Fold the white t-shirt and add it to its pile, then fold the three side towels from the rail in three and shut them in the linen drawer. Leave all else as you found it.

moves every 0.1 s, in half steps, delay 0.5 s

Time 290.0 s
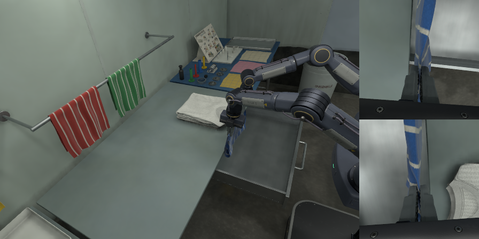C538 R561692497492600504413491548004e640610487 L539692457493600505587509452004e590610396

R501508499e497514500 L501508499e497514503
R503522500e497528500 L501522499e499528501
R503536500e497542500 L503536500e499542501
R503548500e497550500 L503548500e497550503
R503550500e496550501 L503550497e497550503
R504550499e496550501 L503550497e497550503
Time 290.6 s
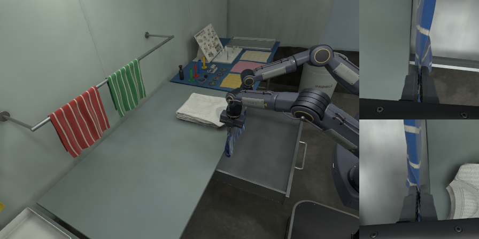C538 R561692497492600504413491548004e640610487 L539692457493600505587509452004e590610396

R501544499e497548500 L501544499e499548504
R501536499e497544500 L501538499e500544503
R503536500e497544500 L501536499e500544503
R503540500e497546500 L501540499e499546501
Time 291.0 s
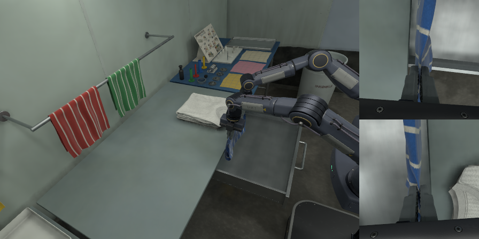C538 R561699497492600504413491548004e640617487 L539700458492600505587509452004e590617396

R503542500e497548500 L501540499e499548501
R503540500e497546500 L501540499e499546501
R503540500e497548500 L503540497e500546503
R503538500e497546500 L501538499e500546503
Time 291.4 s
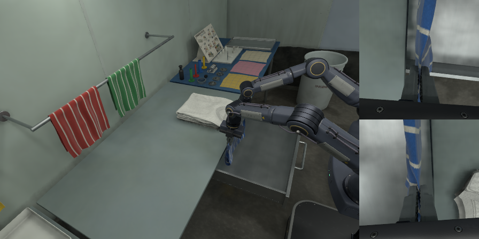C538 R561709497492600504413491548004e640626487 L539710457493600505587509452004e590626396

R501530499e500544500 L501530499e501544501
R501516499e500532500 L501518499e500532500
R503504500e499514499
R503498500
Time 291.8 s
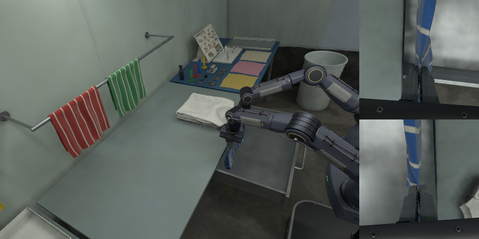C538 R561718497492600504413491548004e640635487 L539718457493600505587509452004e590635396

hold
hold
hold
hold
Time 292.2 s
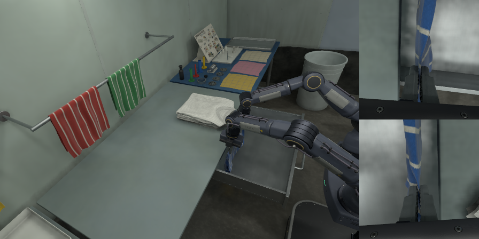C538 R561724497492600504413491548004e640642487 L539725457493600505587509452004e590643396

hold
R500502500 L500502500501500501500
R497508503501500501500 L499506501
R493514504503500506500 L496514504503500506500
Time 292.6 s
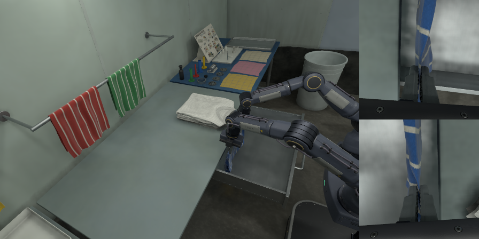C538 R561724497492600504413491548004e640642487 L539725457493600505587509452004e590643396

R493520504504500507500 L494520506503500509500
R494524503504500507500 L496524504504500507500
R499526501504500507500 L500526503504500507500
R506526497503500509500 L506528497504500507500
R513526493501500507500 L516526493506500506500
R518524490501500507500 L520524489506500506500
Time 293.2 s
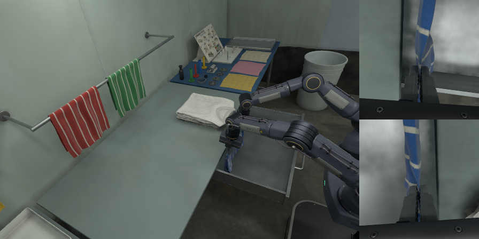C538 R559727498490599505413488548004e640643487 L538727458490599506587512452004e590643396

R521524487501500507500 L523526486506500506500
R523526486501498507500 L524526488504502504500
R524528488500498506500 L524524488506502503500
R524526488500500506500 L524524488504500504500
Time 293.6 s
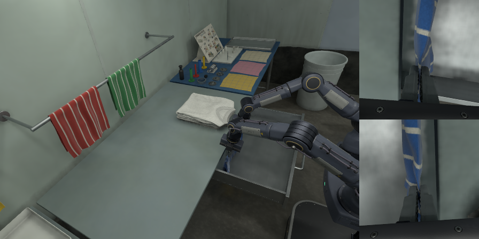C538 R559732498485599508414483547004e640643487 L538733458485599509586517452004e590643396

R526524486501500504500 L526524486504500504500
R527524485501500504500 L526524486
R527524485500500506500 L524524485504500501500
R526524486500500506500 L524524485504500504500
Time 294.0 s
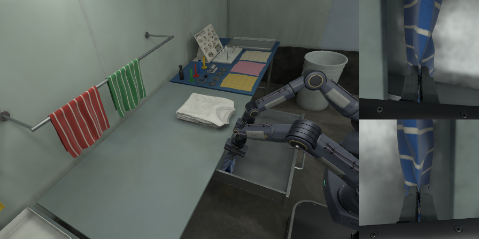C538 R563738495480598508414479547004e642640488 L542739456483598512585521453004e591640394

R526524486501500504500 L524522485504500504500
R526524486501498504500 L526520486503500503500
R524522488501498504500 L526520486503500503500
R527522488501500504500 L527522488503502503500
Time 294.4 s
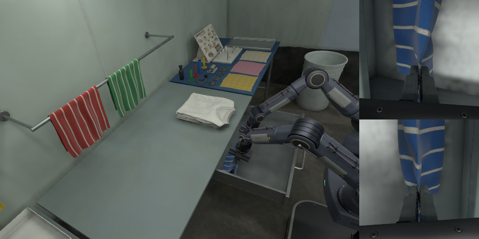C538 R569744493477597509415476547004e644638487 L547744453481597515585524453004e592638393

R528522483501500504500 L527524485504502504500
R528522483500500506500 L527522485
R528522486500500506500 L530522485504500504500
R530520485501500504500 L530520485
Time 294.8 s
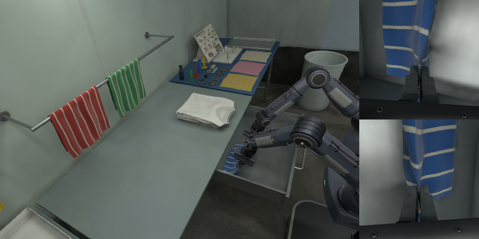C538 R573748490474596509416473546004e644637485 L551748451478596517584527454004e593637393

R528518483501500504500 L531520483503500503500
R528516483501500504500 L528518483503500503500
R528516486501500504500 L528518483504500504500
R526516486503500503500 L526516486
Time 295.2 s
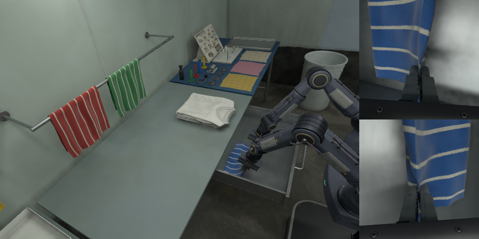C538 R578753487471595509416470546004e644635482 L556753448476595520583530454004e596635395

R521514487503500503500 L523512489501500504500
R518510490 L516508490
R514506494 L511504494
hold
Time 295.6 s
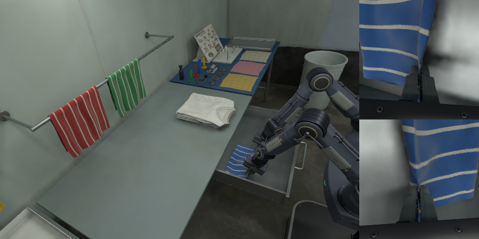C538 R584757484468594510418467546004e642634476 L562758445474594522583533454004e600634400

hold
hold
hold
hold
